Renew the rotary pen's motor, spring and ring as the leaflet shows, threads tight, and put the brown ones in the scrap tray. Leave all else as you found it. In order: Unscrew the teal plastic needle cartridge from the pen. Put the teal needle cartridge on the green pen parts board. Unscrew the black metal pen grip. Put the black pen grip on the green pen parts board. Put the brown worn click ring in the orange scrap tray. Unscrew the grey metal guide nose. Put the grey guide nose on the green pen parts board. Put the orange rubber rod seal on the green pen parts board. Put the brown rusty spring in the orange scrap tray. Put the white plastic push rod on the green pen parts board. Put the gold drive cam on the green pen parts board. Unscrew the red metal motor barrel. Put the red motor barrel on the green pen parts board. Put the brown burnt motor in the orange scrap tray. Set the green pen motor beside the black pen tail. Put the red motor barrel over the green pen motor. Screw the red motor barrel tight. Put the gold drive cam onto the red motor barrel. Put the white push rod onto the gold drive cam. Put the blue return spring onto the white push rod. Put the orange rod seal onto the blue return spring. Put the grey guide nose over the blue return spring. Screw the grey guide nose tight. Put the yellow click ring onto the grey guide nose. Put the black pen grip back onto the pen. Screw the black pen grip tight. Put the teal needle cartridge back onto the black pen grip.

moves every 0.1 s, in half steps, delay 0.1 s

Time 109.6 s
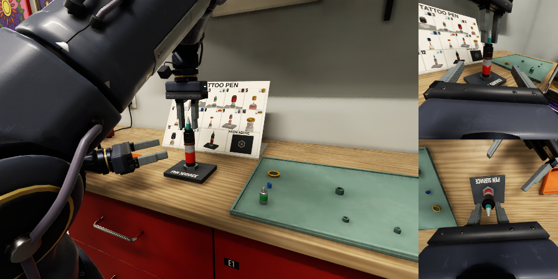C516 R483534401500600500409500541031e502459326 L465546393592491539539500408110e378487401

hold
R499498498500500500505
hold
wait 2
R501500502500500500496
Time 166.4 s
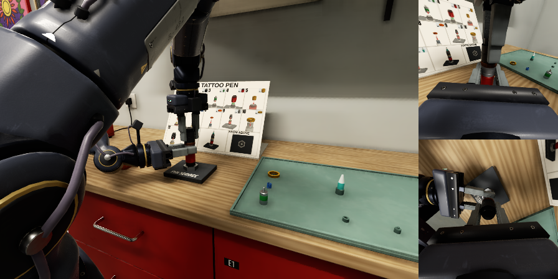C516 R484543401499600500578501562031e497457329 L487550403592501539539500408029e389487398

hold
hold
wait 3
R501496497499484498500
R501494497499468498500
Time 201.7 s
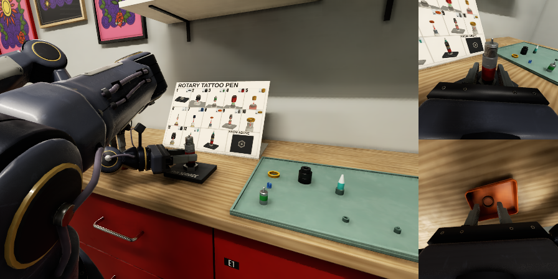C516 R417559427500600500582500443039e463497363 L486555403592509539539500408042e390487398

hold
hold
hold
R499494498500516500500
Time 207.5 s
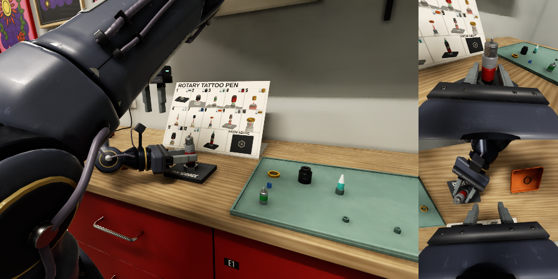C516 R459524411500600500414500552043e493466340 L486555403592509539539500408042e390487398

R527502487500538500500
R529502488500540500500
R526502489500538500500
R526504489500538500503
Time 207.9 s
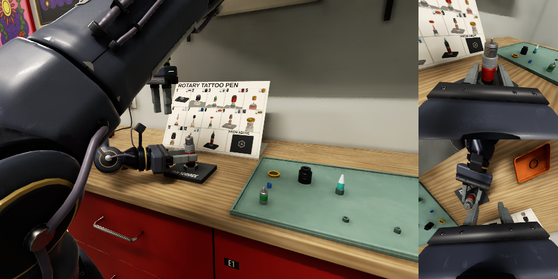C516 R465524409500600500432500574046e495463336 L486555403592509539539500408042e390487398

R525506487500538500496
R527506487500540500500e516498487
R527506487500538500500
R528506488500538500508
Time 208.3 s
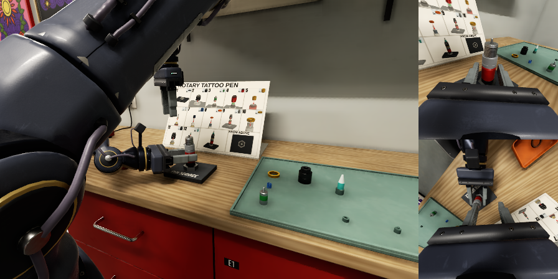C516 R471526406500600500456500590042e498462333 L486555403592509539539500408042e390487398

R526508489500538500500
R525508487500538500500
R525510487500538500500
R524512490500538500500
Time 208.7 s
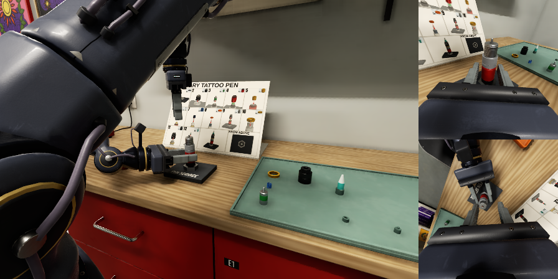C516 R477528404500600500483500599043e500460330 L486555403592509539539500408042e390487398

R522514491500540500500
R522514491502538499500e510502492
R519518490500538500500
R515520489500538500500
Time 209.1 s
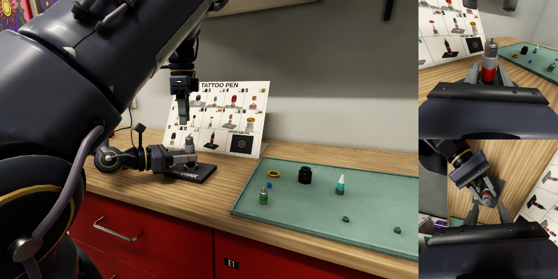C516 R482532402499600500512500599043e502460327 L486555403592509539539500408042e390487398

R511520491500540500500
R508518494500538500500
R505514496500538500500
R502510499500538500500
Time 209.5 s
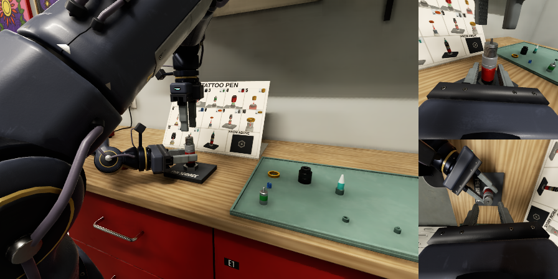C516 R484536401499600500540500592043e501459327 L486555403592509539539500408042e390487398

R499510498499530498500
R497514499500524500500
R499522498502522499500
R500528496502520499500e508510508
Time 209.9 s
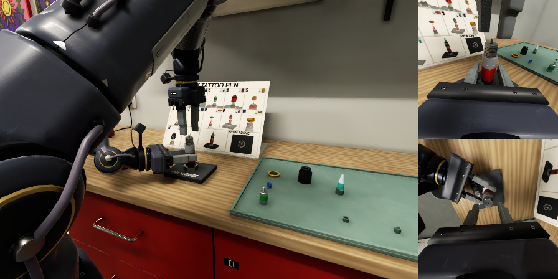C516 R484539401500600500558500582043e500459328 L486555403592509539539500408042e390487398

R500532496500520500500
R499532498500520500500
R497534499500520500500
R497532499500520500500
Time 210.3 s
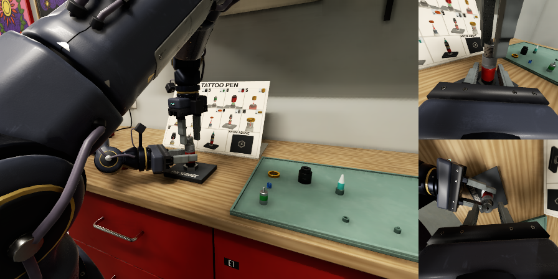C516 R484547401500600500570500572043e501461329 L486555403592509539539500408042e390487398

R497524499500520500500
R497516499500518500500
R498508496500512500500
hold
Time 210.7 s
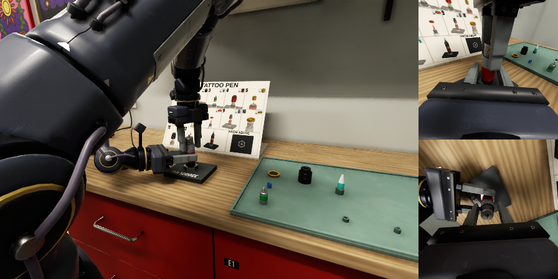C516 R484551401500600500578501562043e501462331 L486555403592509539539500408042e390487398

R499498498
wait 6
R497500499
hold
hold
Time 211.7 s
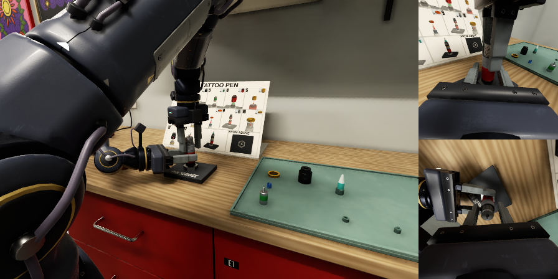C516 R484551401500600500578501562043e501462331 L486555403592509539539500408042e390487398

hold
R497498499
R496498500 L499498498500500500460
L499498498500500500460
L499498498500500500460
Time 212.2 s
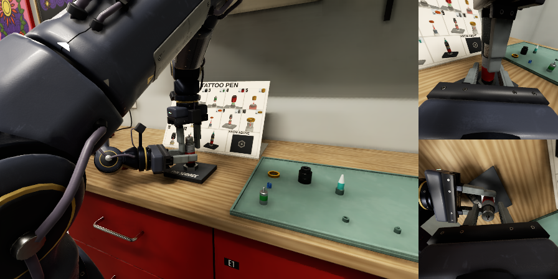C516 R483551401500600500578501562043e500462331 L486555403592509539539500408042e390487398

hold
hold
L499498498500500500469
hold
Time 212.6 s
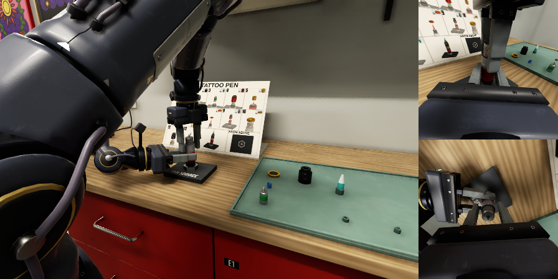C516 R483551401500600500578501562043e500462331 L486555403592510539539500408029e390487398

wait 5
R499498498500500500460
R501498497500500500460
R499498498502500499460
hold
R499498498500500500470
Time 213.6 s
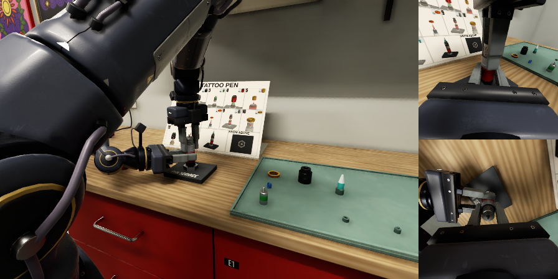C516 R483551401500600500578500562029e500462331 L486555403592509539539500408029e390487398

hold
hold
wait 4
R499496498500484500500
R499492498500468500500
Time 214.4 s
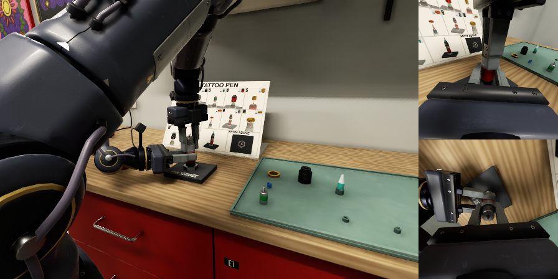C516 R483551401500600500578500563029e501462331 L486555403592510539539500408029e390487398

R499492498500462500500
R499492498500460500500
R497494499500448500500e515512500
R497494499500436500500
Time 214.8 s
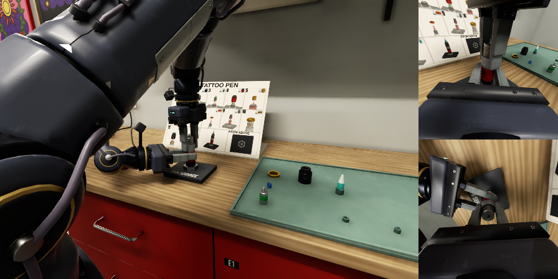C516 R483551401500600500557500582029e502463331 L486555403591509539540500408029e390486398

R497496499500428500500
R497496499500426500500
R497496499500428500500e515516500
R497496497500428500500
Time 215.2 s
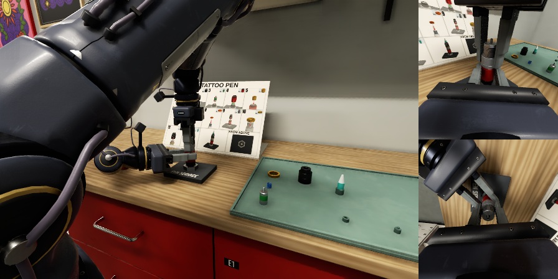C516 R483551401500600500508500600029e505466331 L486555403592509539539500408029e390487398

R497496497501428502500
R497496497501428502500
R499496498500428500500e516518502
R499496498500428500500
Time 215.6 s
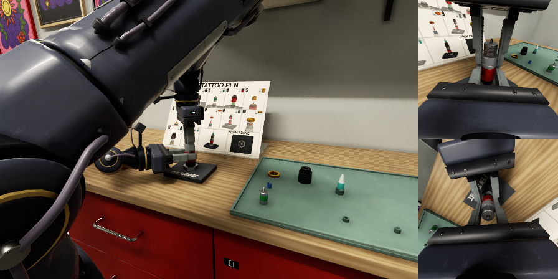C516 R483551401500600500455500589029e508469331 L486555403592509539539500408029e390487398

R499496498500430500500
R497496499500428500500
R497496499500428500500e513518501
R499496498501428502500 L499502498
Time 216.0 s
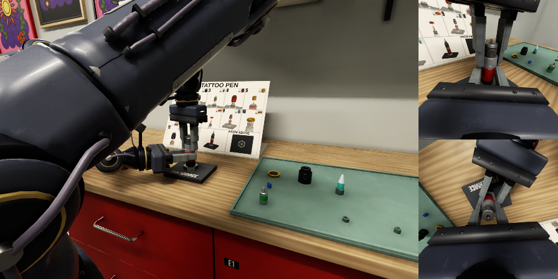C516 R483551401500600500416501554029e511472331 L486555403592509539539500408029e390487398

R499496498501430502500
R499494498500428500500
R497494499500428500500e510518502
R497494499500430500500
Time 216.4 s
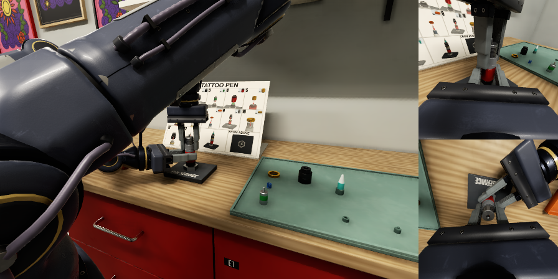C516 R483550401500600499400500504029e513475331 L486555403592509539539500408029e390486398

R499496498501428502500
R499494498501428502500
R499494498500430500500e510518502
R497496499500430500500
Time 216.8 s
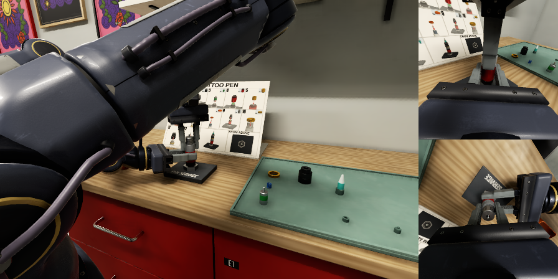C516 R483550401500600500412500452029e515478331 L486555403592510539539500408029e390486398

R497496499501428502500
R497496499501428502500
R497496499500428500500e508518503
R499496498500430500500
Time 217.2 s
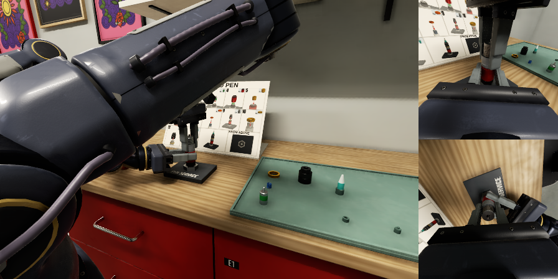C516 R483551401500600500448500414029e516481331 L486555403592510539539500408029e390486398

R499496498500428500500
R499496498501428502500
R499496498500428500500e507518501
R497494499500428500500
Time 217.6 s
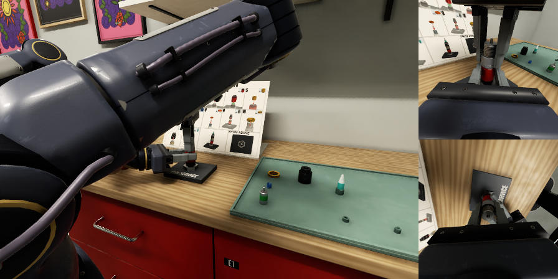C516 R483551401500600500499500400029e518484331 L486555403592510539539500408029e390486398

R497494499500428500500
R497494499500428500500
R497496499500428500500e505516502
R497496499501428502500
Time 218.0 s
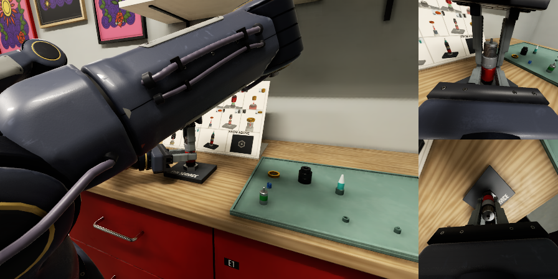C516 R483550401500600500551500414029e519486332 L486555403592509539539500408029e390487398

R497496499501430502500
R497494499500428500500e505514502
R497496499500426500500
R497496499500428500500
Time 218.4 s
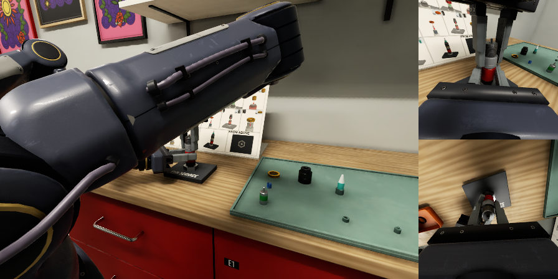C516 R483550401500600500587500451029e520489332 L486555403592509539539500408029e390486398

R497496499501428502500
R497494499501430502500e504514500
R497496499500442500500
R497496499500460500500
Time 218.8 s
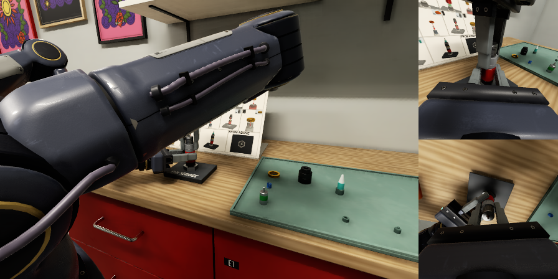C516 R483550401500600500600500501029e520491333 L486555403592509539539500408029e390487398

R497496499501478502500
hold
hold
R497496499502500499515
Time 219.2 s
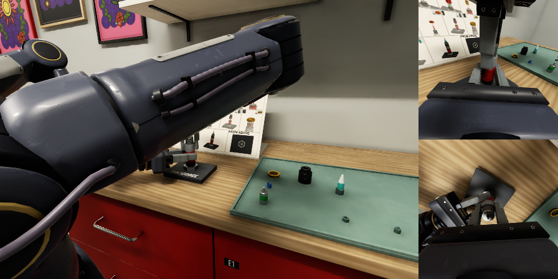C516 R483551401500600500599500515029e520491333 L486555403592509539539500408029e390487398

R497496499502500499511
hold
hold
hold
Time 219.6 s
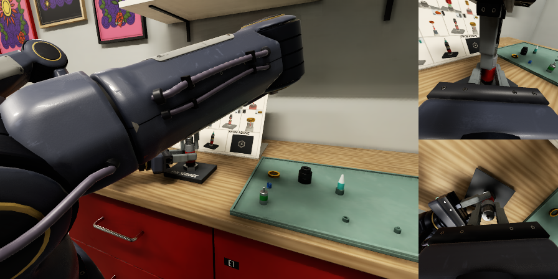C516 R483550401500600500599500515040e520491333 L486555403592509539539500408029e390487398

hold
R501500497500502500500
R501502497500516500500
R499502498500530500500
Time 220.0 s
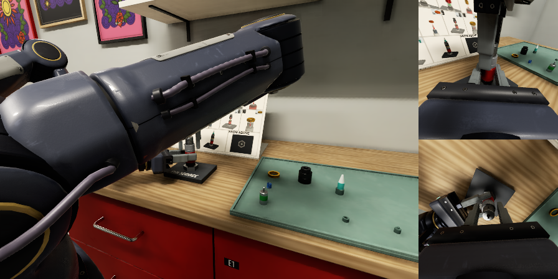C516 R483550401500600500599500510040e521491332 L486555403592509539539500408029e390487398

R499502498500542500500e499502503
R499500498500554500500
R498500496500576500500
R497498497500596500500e494488500
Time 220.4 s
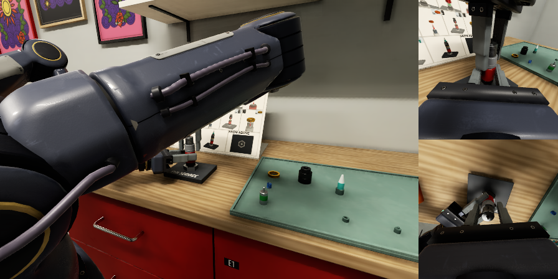C516 R483551401500600500595500469040e520489332 L486555403592509539539500408029e390487398

R499498498500606500500
R500498500500610500500e494488500
R499498498500610500500
R499498498500608500500
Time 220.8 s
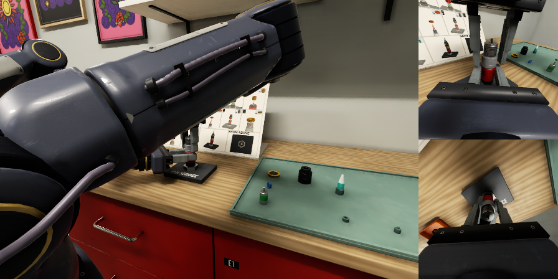C516 R483551401500600500545500411040e519486332 L486555403592509539539500408029e390487398

R497496499500610500500e492484501
R497498499500608500500
R499498498500610500500
R499498498500608500500e489484500
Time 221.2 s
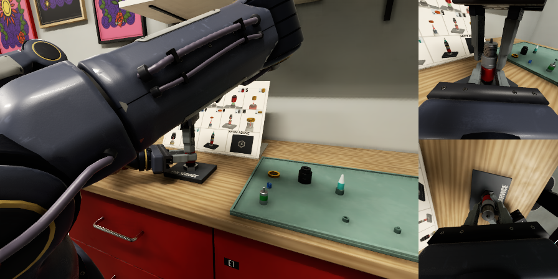C516 R483551401500600500466500406040e517482331 L486555403592509539539500408029e390487398

R499498498500608500500
R499498498500608500500
R497498499500608500500e488482503
R497498499500608500500
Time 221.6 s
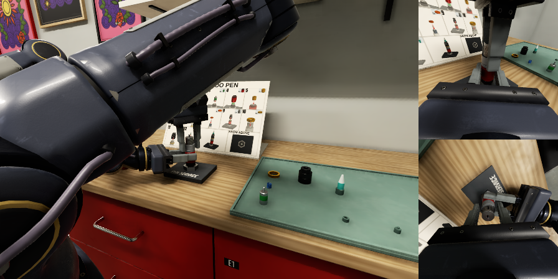C516 R483551401500600500409500459040e515477331 L486555403592509539539500408029e390487398

R500498500500608500500
R499498498500608500500e487484501
R499498498500608500500
R498500496500608500500
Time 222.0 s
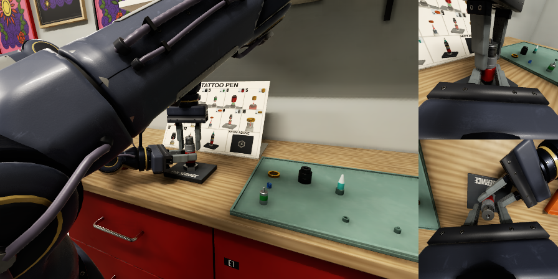C516 R483551401500600500407500538040e512473331 L486555403592509539539500408029e390487398

R497498499500606500500e486484502
R499498498500606500500
R499498498500608500500
R497498499500610500500e483482501
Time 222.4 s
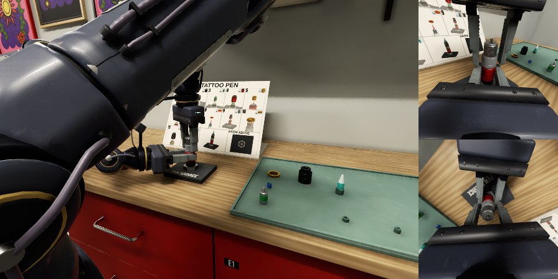C516 R483551401500600500461500592040e508468331 L486555403592509539539500408029e390487398

R497498499500610500500
R499498498500606500500
R498496496502608499500e480484500
R498498496502604499500
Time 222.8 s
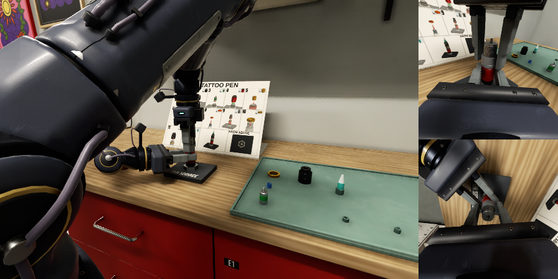C516 R483551401500600500539500592040e504464331 L486555403592509539539500408029e390487398

R499500498500588500500
R498498501500562500500
R499498498500536500500
R499498498
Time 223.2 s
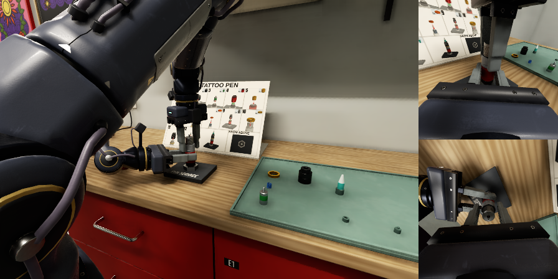C516 R483551401500600500578500562040e500462331 L486555403592509539539500408029e390487398

hold
R497500499500498500460
hold
R499498498
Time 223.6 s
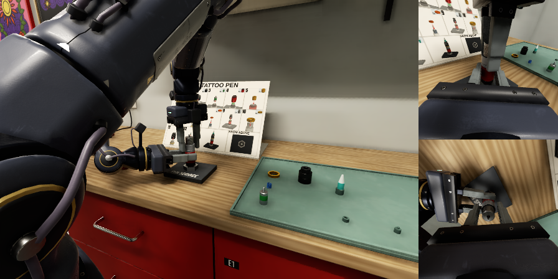C516 R483551401500600500578500562040e500462331 L486555403592509539539500408029e390487398

hold
hold
hold
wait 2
R499494498500486500500
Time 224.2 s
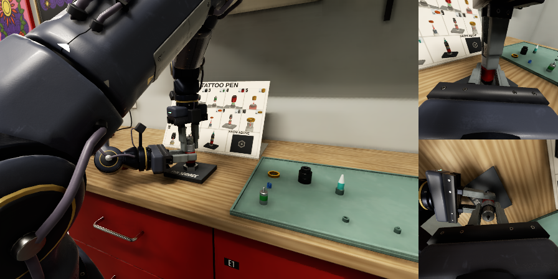C516 R483551401500600500578500562029e500462331 L486555403592509539539500408029e390487398

R499492498500470500500e511508500
R499492498500464500500
R499494498500460500500
R499494498500448500500
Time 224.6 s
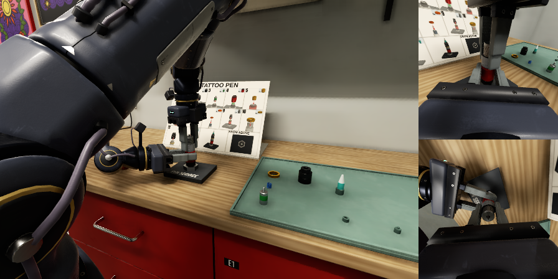C516 R483550401500600500560500580029e502463331 L486555403592509539539500408029e390486398

R499494498500436500500
R499494498500430500500e518516501
R499494498500428500500
R499494498500430500500
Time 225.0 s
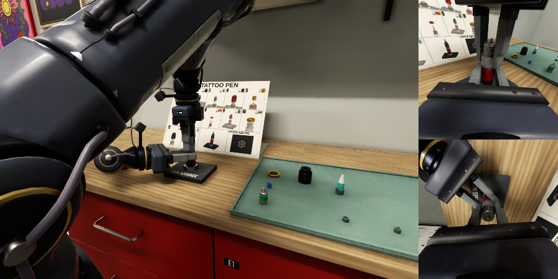C516 R483550401500600500515500599029e505466331 L486555403592509539539500408029e390486398

R499494498500428500500
R499496498500428500500
R499496498500426500500e515518500
R499496498500428500500
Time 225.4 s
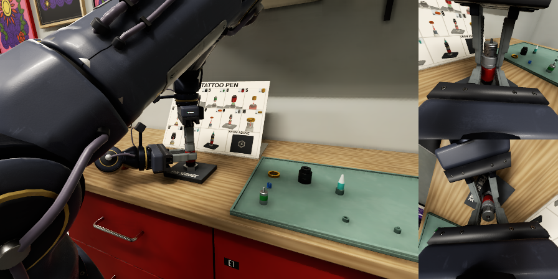C516 R483550401500600500462500592029e508468331 L486555403592509539539500408029e390486398

R499496498500428500500
R499494498500428500500
R499494498500428500500e515518500
R499494498501428502500
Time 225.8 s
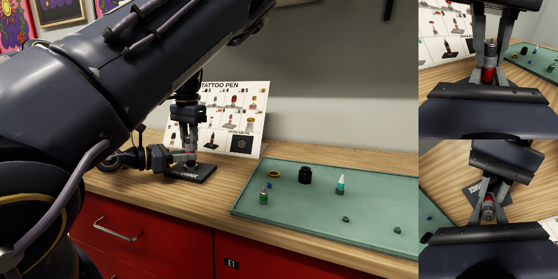C516 R483550401500600499420500561029e510471331 L486555403592509539539500408029e390486398

R499496498501426502500
R497496499502426499500
R497494499502428499500
R497494499500428500500e512520503
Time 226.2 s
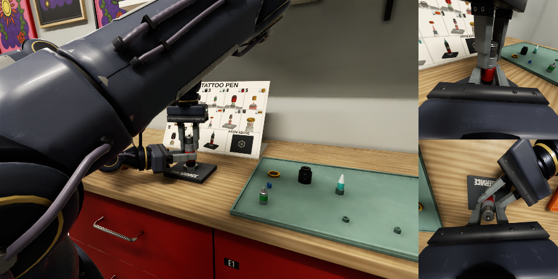C516 R483550401500600500401500511029e512474330 L486555403592509539539500408029e390487398

R497494499500428500500
R497496499501430502500
R497496499501428502500
R497494499501428502500
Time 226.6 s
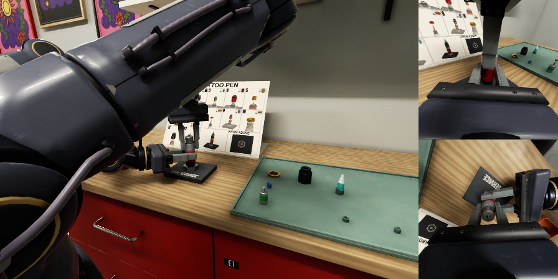C516 R483550401500600500409500459029e515477331 L486555403592509539539500408029e390486398

R497494499500428500500e510520502
R497494499500428500500
R497496499501426502500
R497496499501426502500
